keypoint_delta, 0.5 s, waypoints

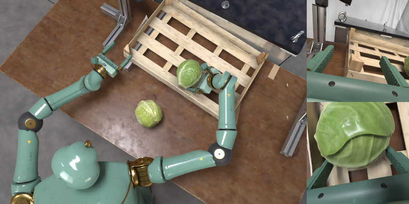R 215 1079 437, -41 82 39, 52 -14 84, 110. L -147 998 545, 63 1 77, 77 1 -63, 96. Camera 1912, 0 96 28, 100 0 0

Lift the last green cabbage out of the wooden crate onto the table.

R445499563485483468454501486 L504511504
